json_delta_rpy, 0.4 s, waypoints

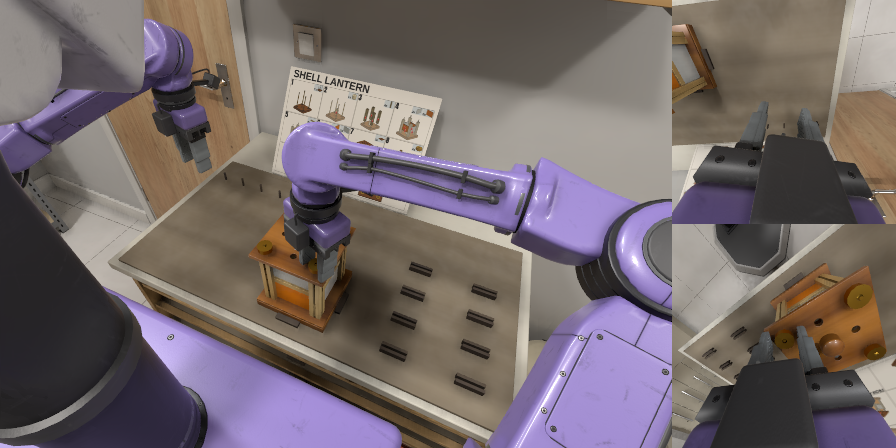R 346 16 186, 0 0 -100, 41 91 0, 37. L 461 345 217, 0 0 -100, 28 96 0, 44. Base. Camera 39 -136 626, 65 26 -71, 40 -92 3

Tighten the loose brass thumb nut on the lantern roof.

{"right": {"position": {"x": 0.0, "y": 0.1, "z": -1.1}, "rotation": {"roll": 0.2, "pitch": -0.4, "yaw": 53.0}}, "left": {"position": {"x": 0.1, "y": -0.2, "z": 0.0}}, "base": {"forward": 0.1, "left": 0.0, "turn_left": 0.0}}
